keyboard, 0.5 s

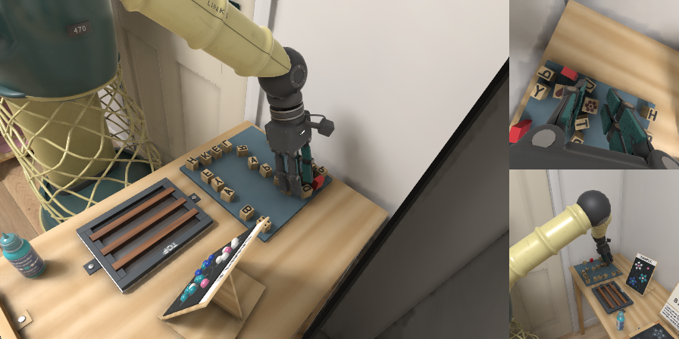R 138 480 451, 27 94 -21, -60 0 -80, 36. Camera 536, 7 71 70, 99 -10 0

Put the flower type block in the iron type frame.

> a1 f8
